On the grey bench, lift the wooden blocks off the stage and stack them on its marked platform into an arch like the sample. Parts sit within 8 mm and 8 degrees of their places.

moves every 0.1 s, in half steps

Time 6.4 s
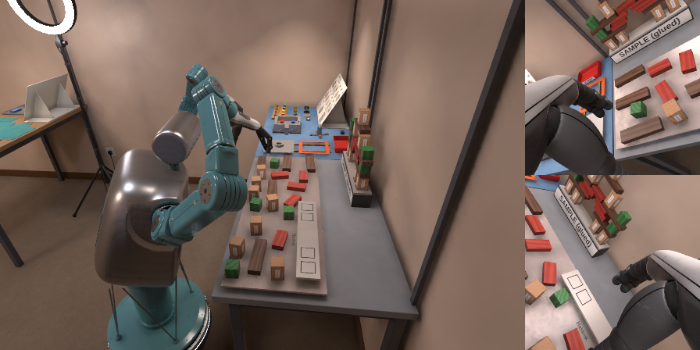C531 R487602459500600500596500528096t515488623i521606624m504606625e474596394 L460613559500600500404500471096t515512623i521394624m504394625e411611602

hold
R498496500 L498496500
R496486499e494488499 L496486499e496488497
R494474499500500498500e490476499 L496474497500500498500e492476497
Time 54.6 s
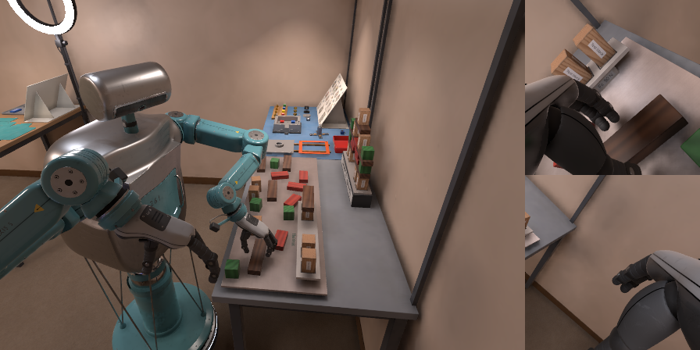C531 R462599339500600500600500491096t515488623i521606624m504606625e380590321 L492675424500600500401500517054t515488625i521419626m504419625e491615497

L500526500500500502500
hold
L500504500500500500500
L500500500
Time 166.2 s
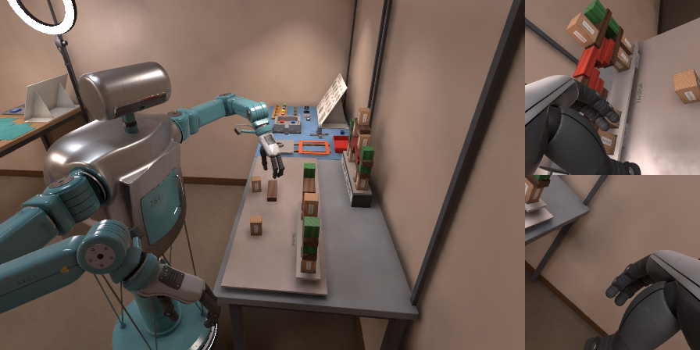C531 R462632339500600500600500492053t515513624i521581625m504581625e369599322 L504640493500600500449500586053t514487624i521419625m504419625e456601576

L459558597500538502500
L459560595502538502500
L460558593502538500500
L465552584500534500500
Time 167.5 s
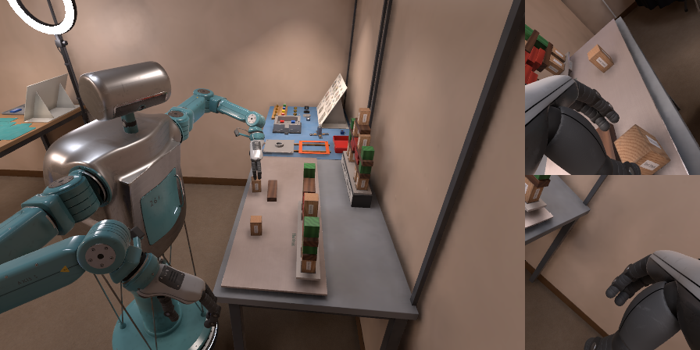C531 R462632339500600500600500492053t515513624i521581625m504581625e369598322 L490660525500600500490500599053t514487624i521419625m504419625e431599586

L500532500
L500538500
L500532500
L500520500
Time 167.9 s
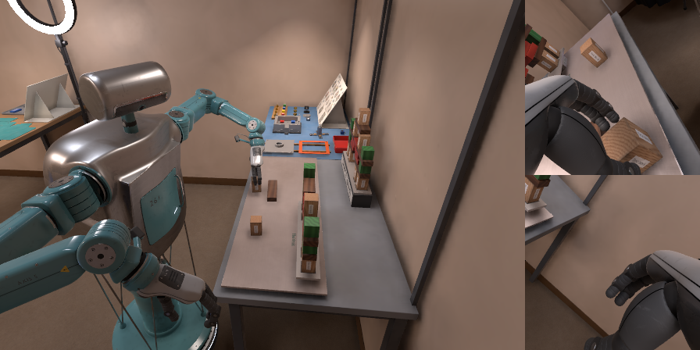C531 R462632339500600500600500492053t515513624i521581625m504581625e369598322 L490667525500600500490500599053t514487624i521419625m504419625e433599585

L500510500
hold
hold
hold
Lt501493500i500506500m500505500
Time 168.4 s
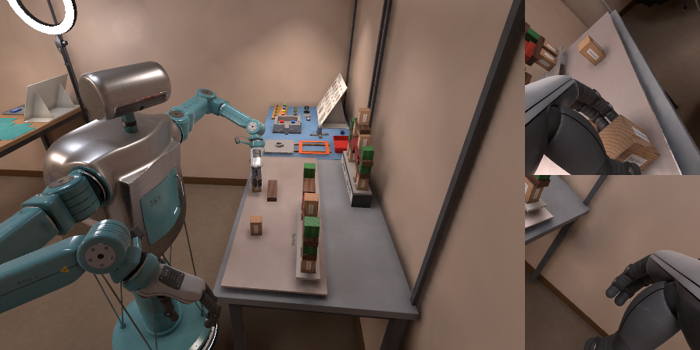C531 R462632339500600500600500492053t515513624i521581625m504581625e369598322 L490669525500600500490500599053t514487624i521419625m504419625e433599585

Lt501487500i500511500m500511500
Li500512500m500512500
Lt500498500i500501500m501500500
Lt500494499i500502499m500499499
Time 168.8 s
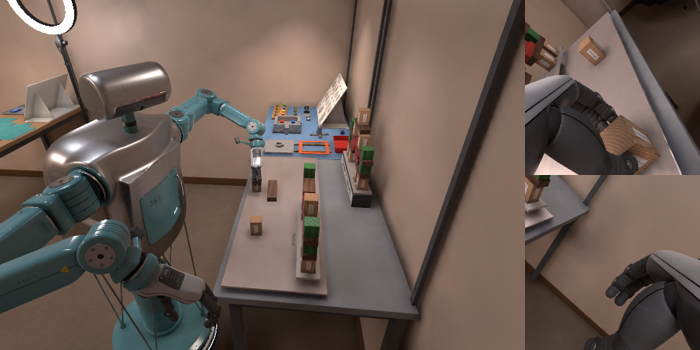C531 R462632339500600500600500492053t515513624i521581625m504581625e369598322 L490669525500600500490500599038t515480625i521427626m504426625e433599585

Lt501487497i500506498m500501498
Lt501485497i500509498m500504499
Lt501486497i500511498m500506499
L500490500
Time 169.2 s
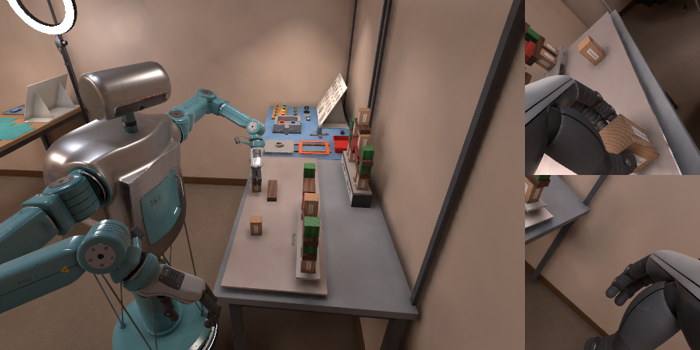C531 R462632339500600500600500492053t515513624i521581625m504581625e369598322 L490669525500600500490500599035t515477624i521427625m504426625e433599585

L500474502t501486497
L499448494500496500500i499510498
L499420480500486500500
L504406462500476500500
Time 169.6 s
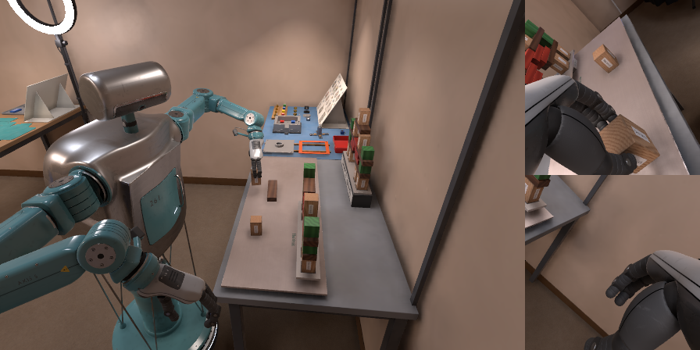C531 R462632339500600500600500492053t515513624i521581625m504581625e369598322 L490656522500600500483500599035t515477624i521428625m504427625e431598586

L506412444500464500500
L514424431500458502500
L521436426498454502500
L530444424498452500500
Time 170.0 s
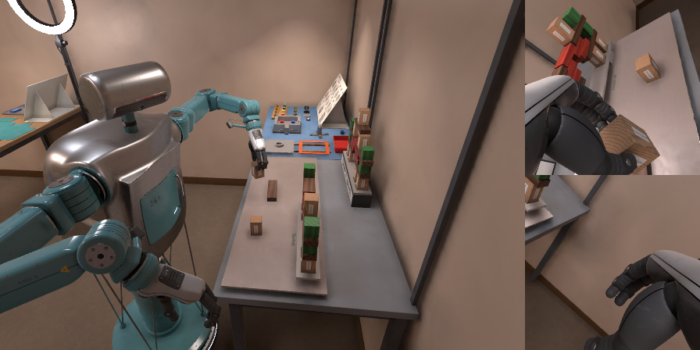C531 R462632339500600500600500492053t515513624i521581625m504581625e369598322 L493640508499600501454499589035t515477624i521428625m504427625e436598585

L536450423498452500500
L542454421498452500500
L550460423498452500500
L558464424498454500500e607492433
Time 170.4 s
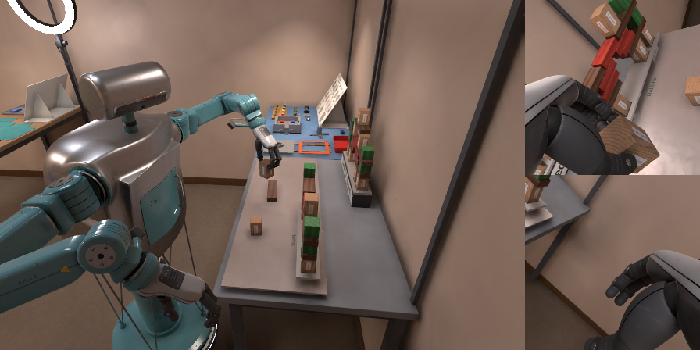C531 R462632339500600500600500492053t515513624i521581625m504581625e369598322 L501632494499600500430499571035t515477624i521428625m504427625e456600576

L564466425500454500500e605486423
L568468425500456498500
L572474426500458500500
L576476426500458500500
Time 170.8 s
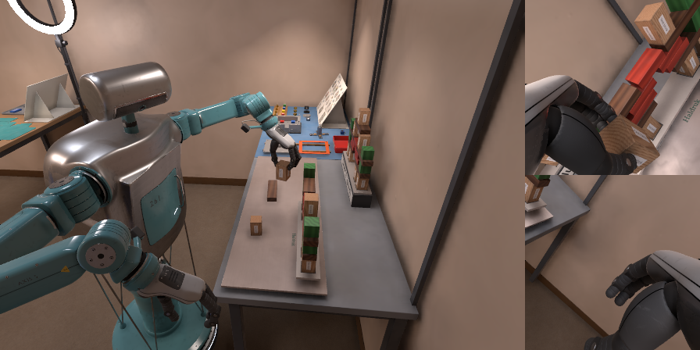C531 R462632339500600500600500492053t515513624i521581625m504581625e369599322 L518625476499600500409499542035t515477624i521428625m504427625e477597558

L579478429500458498500
L579482435500464498500
L571486446500470500500
L555490460500476500500e522482435
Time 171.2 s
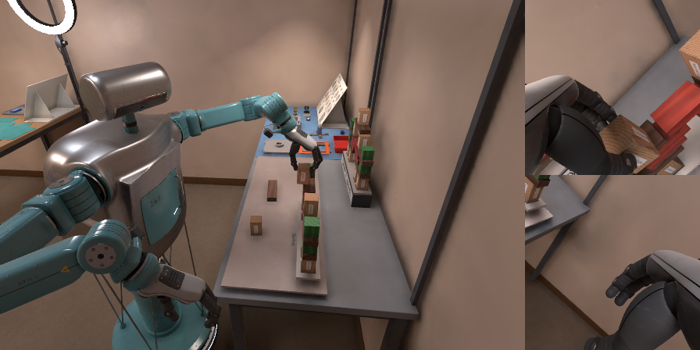C531 R462632339500600500600500492053t515513624i521581625m504581625e369599322 L533621463499600500402499518035t515477624i521428625m504427625e488593537

L536494473500484498500
L520498487500492498500
hold
hold
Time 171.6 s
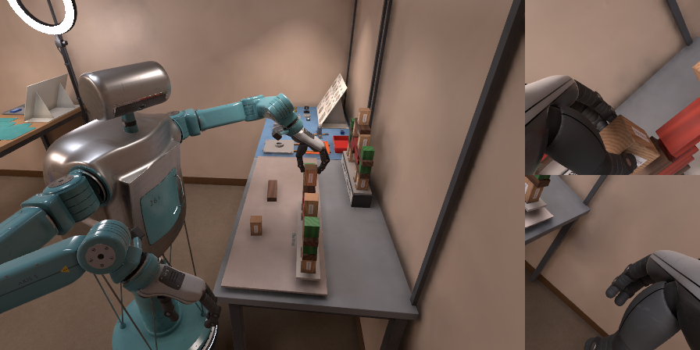C531 R462632339500600500600500492053t515513624i521581625m504581625e369598322 L537620460500600500401500513035t515477624i521428625m504427625e490591531

hold
hold
L500506500
L500512500498498500500
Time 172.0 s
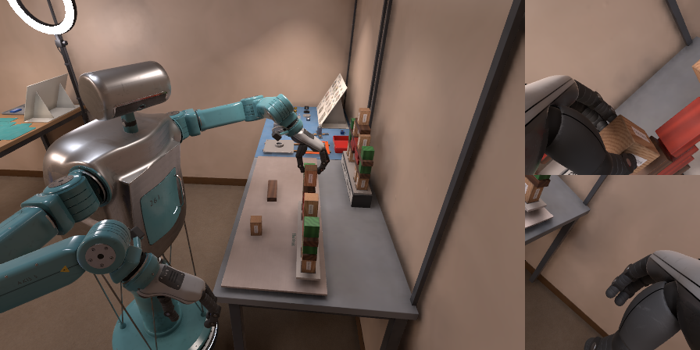C531 R462632339500600500600500492053t515513624i521581625m504581625e369598322 L537621460500600500401500513035t515477624i521428625m504427625e490592531

L500520500
L500526500500500502500
L500522500
L500514500
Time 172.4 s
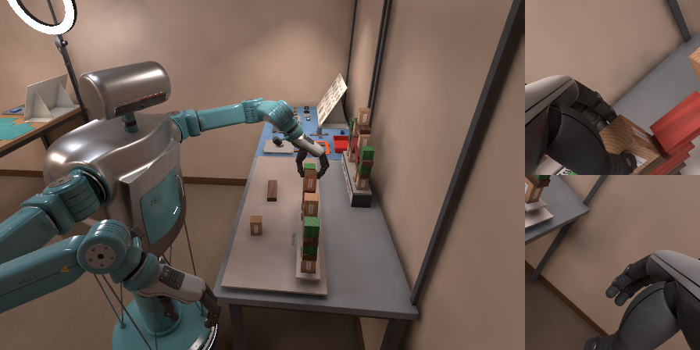C531 R462632339500600500600500492053t515513624i521581625m504581625e369598322 L537625460499600499401499512035t515477624i521428625m504427625e490594532

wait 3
Lt500493499i500505500m500502500
Lt499500500i500501500m500501500
L500498500t500501500i500499500m500499500
Lt500501500i500498500m500498500
L500496500t500501500i500498500m500497500
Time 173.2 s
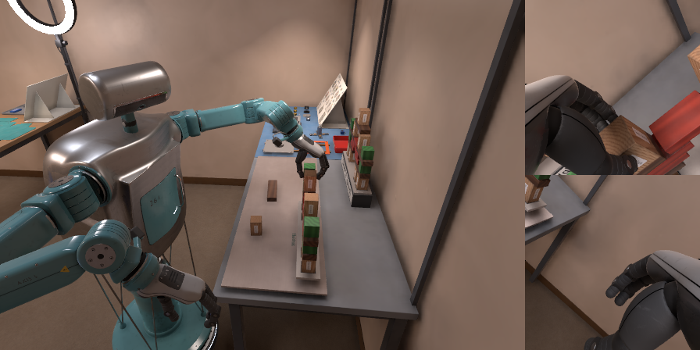C531 R462632339500600500600500492053t515513624i521581625m504581625e369598322 L537626460499600499401499512039t515479624i521426625m504425625e490594532

L500492500t500502500i500497500m500497500
L500478500t500508500i500493500m500494500
L500464502i500495500
L492448515i500496500
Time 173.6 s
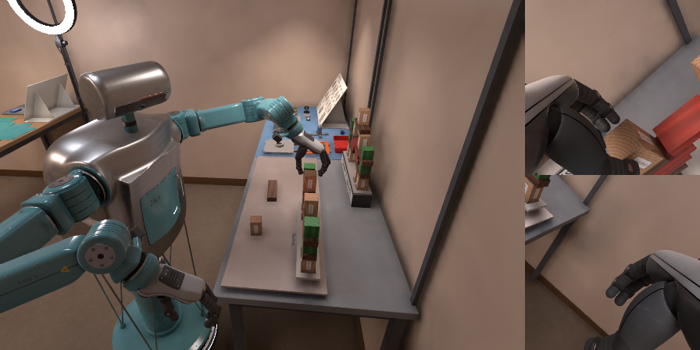C531 R462632339500600500600500492053t515513624i521581625m504581625e369598322 L537622460499600499401499512048t515484624i521421625m504421625e490592531

L482444536500498500500
L468466566500496500500
L456498592e464502590
L450528606502498500500
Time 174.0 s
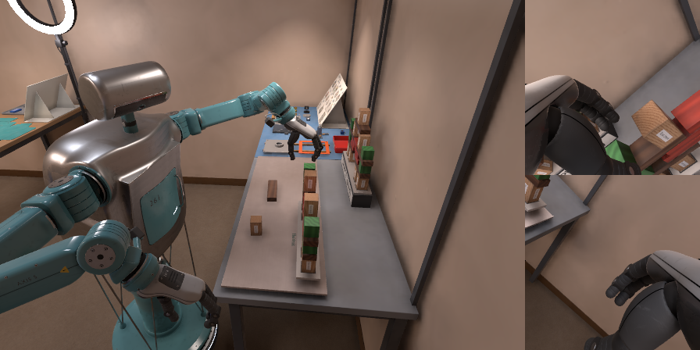C531 R462632339500600500600500492053t515513624i521581625m504581625e369598322 L532614470500600499401500511053t515487624i521419625m504419625e486590543

L447548607502496500500
L448564605
L448574601500496502500
L451580598
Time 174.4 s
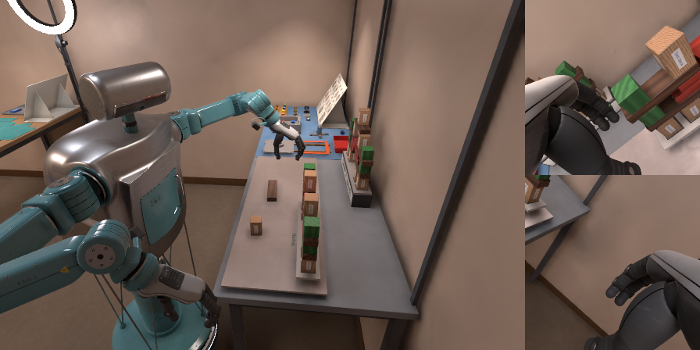C531 R462632339500600500600500492053t515513624i521581625m504581625e369599322 L521625493500600500400500509054t515487624i521419625m504419625e471597565

L454586592500498500500
L457592586502498500500
L462596579
L470590562500498502500
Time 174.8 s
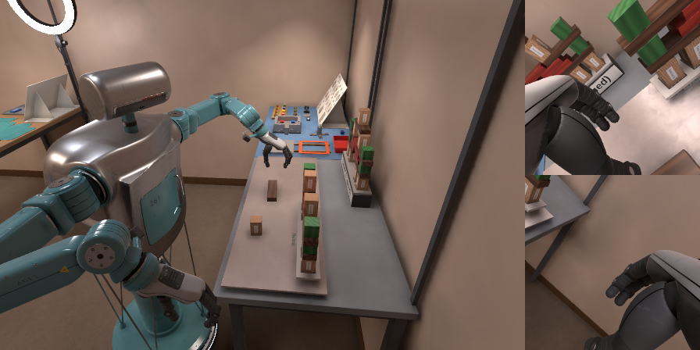C531 R462632339500600500600500492053t515513624i521581625m504581625e369599322 L510646514500600500400500507054t515487624i521419625m504419625e450601580

L477580543
L487560522500498500500
L494540511
L499518504
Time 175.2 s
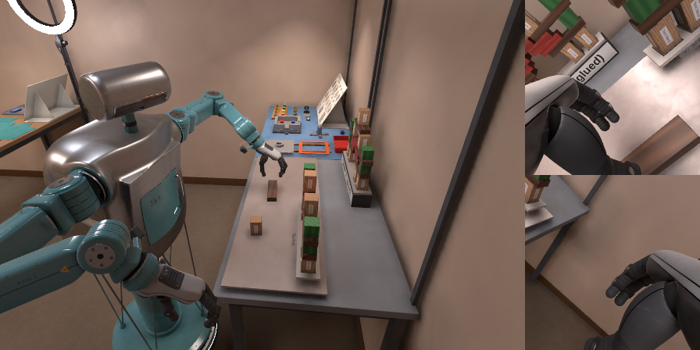C531 R462632339500600500600500492053t515513624i521581625m504581625e369599322 L507659520500600500400500506054t515487624i521419625m504419625e443601583

hold
hold
L500510498
L500524498500502500500
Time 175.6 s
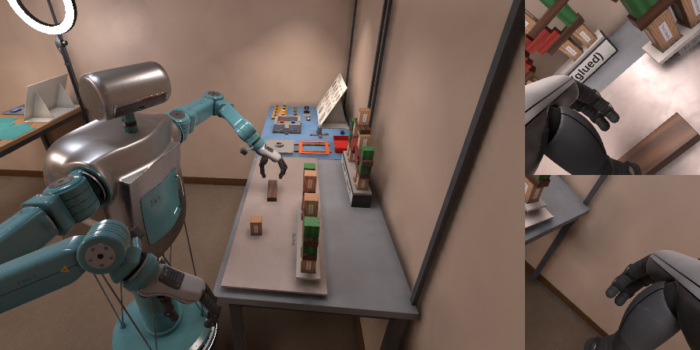C531 R462632339500600500600500492053t515513624i521581625m504581625e369599322 L507661520500600500400500506054t515487624i521419625m504419625e443601583

L500542498
L500556500
L500562500
L500554500
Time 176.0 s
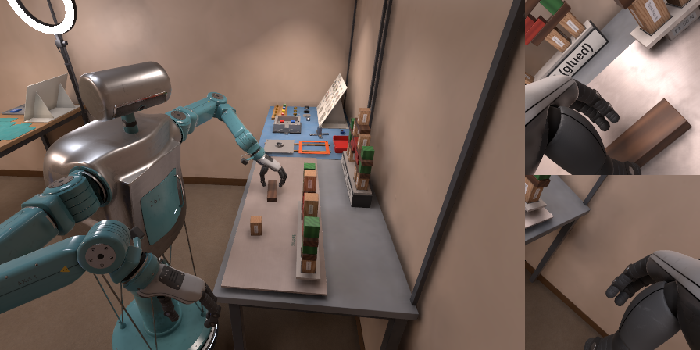C531 R462632339500600500600500492053t515513624i521581625m504581625e369599322 L507673520500600500400500506054t515487624i521419625m504419625e445603582

L500538500
L500524500
L500512500
hold
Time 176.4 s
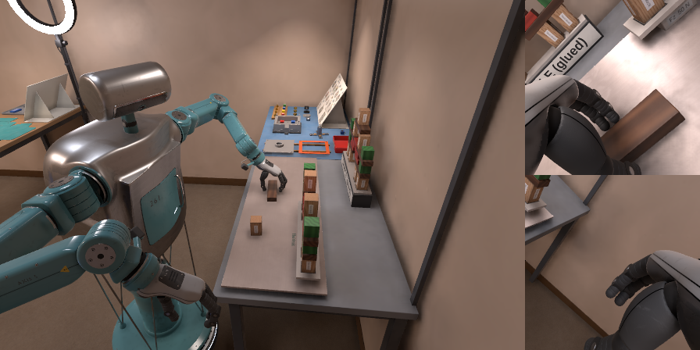C531 R462632339500600500600500492053t515513624i521581625m504581625e369599322 L507677520500600500400500506054t515487624i521419625m504419625e447604581

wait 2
Lt500493500i500506500m500506500
Lt500487500i500511500m500511500
Li500512500m500512500
Lt501497500i500502500m500501500
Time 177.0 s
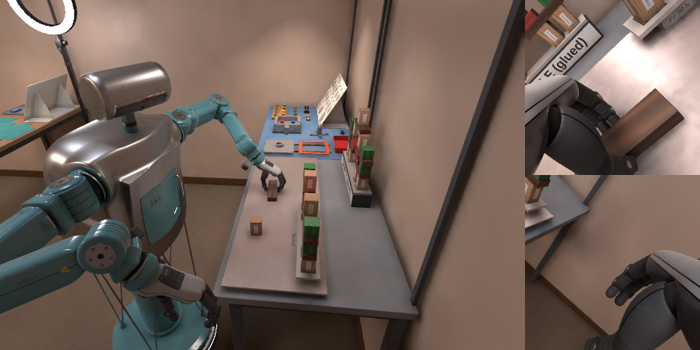C531 R462632339500600500600500492053t515513624i521581625m504581625e369599322 L507677520500600500400500506037t515479625i521427626m504427626e447604581

Lt501494498i500502499m500500499
Lt501487497i500506498m500501499
L500490500t501486497i500508498m500504499
L498472500t501486497i499511498m501506499
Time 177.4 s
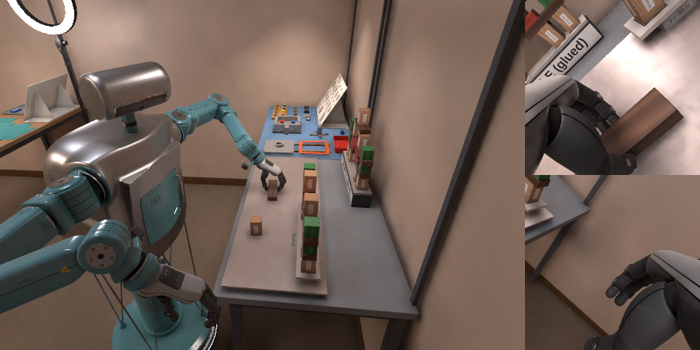C531 R462632339500600500600500492053t515513624i521581625m504581625e369599322 L507677520500600500400500506036t515477624i521427625m504426625e446604581

L500442498500498500500
L503408494t501486497
L507386481i500510498
L514378464502502500500
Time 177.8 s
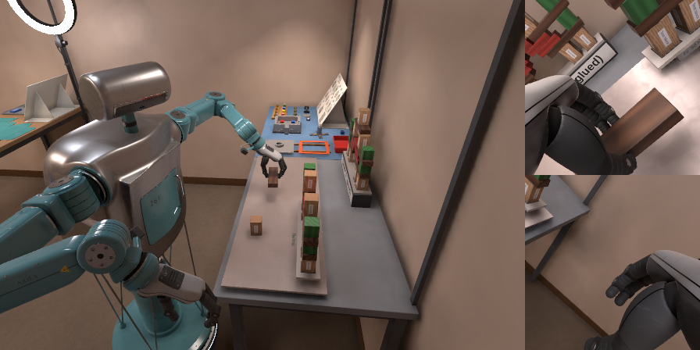C531 R462632339500600500600500492053t515513624i521581625m504581625e369599322 L508659518500600500400500505035t515477624i521428625m504427625e445601582

L521382444
L527390427e590490455
L531400414500502500500
L537410404500502500500
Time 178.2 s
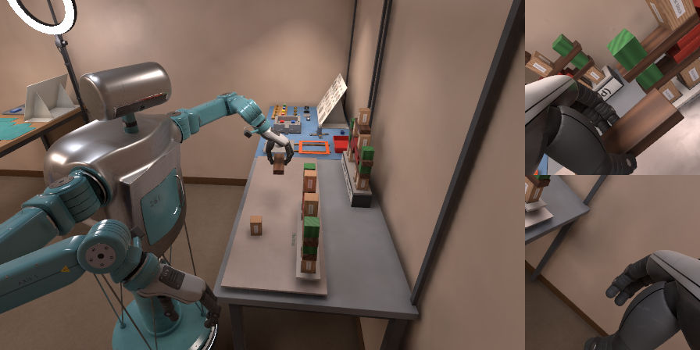C531 R462632339500600500600500492053t515513624i521581625m504581625e369599322 L514634501500600500400500507035t515477624i521428625m505427625e461599573

L538422395500504502500
L539430389500504500500
L540438385
L542448381500502498500e566462387
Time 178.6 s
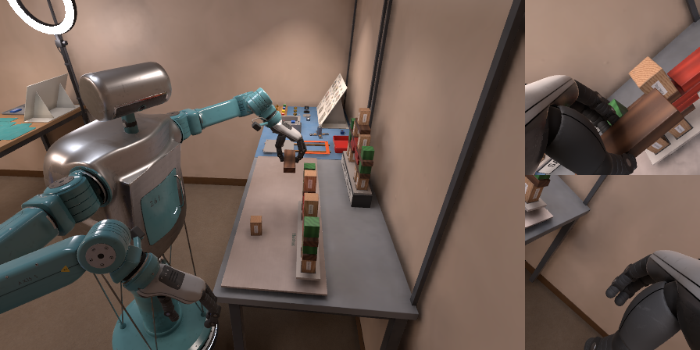C531 R462632339500600500600500492053t515513624i521581625m504581625e369599322 L522619478499600500400499509035t515477624i521428625m505427625e481594552

L545456379
L545462377498504498500
L542474383
L538486396
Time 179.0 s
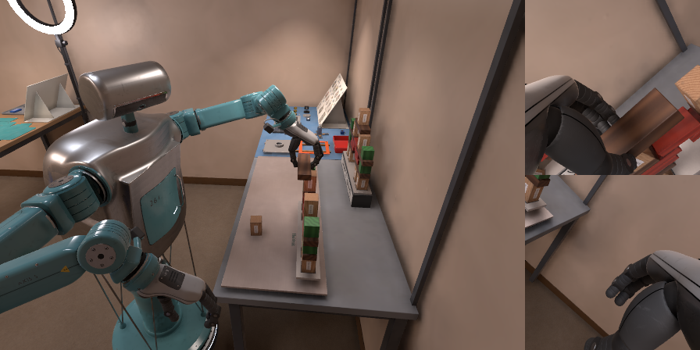C531 R462632339500600500600500492053t515513624i521581625m504581625e369598322 L531612453499600500401499511035t515477624i521428625m505427625e491587526

L528498421500502498500
L519508452
L511512477498502498500
hold
